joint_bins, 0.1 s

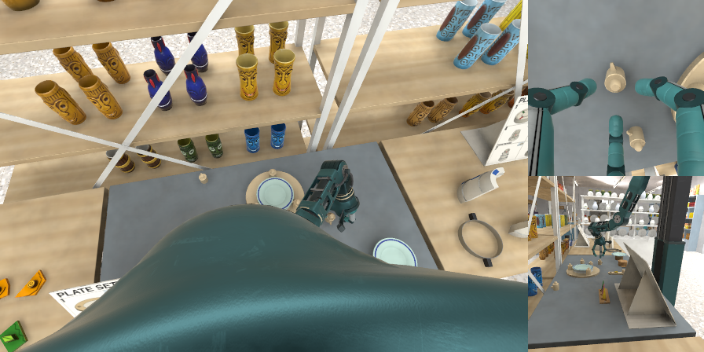R joints 42 20 62 -39 -90 -76, 322 -312 80, 0 0 -100, 80 60 0, 51, tips 0 -34 153, 29 17 152, -30 17 152. Torso joints 840. Base. Camera 92 -11 934, 44 -8 -89, -17 -99 0

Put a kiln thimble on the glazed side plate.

128 131 114 128 136 135 89 128 128 128 128 128 128 128 128 128 128 128 128 128
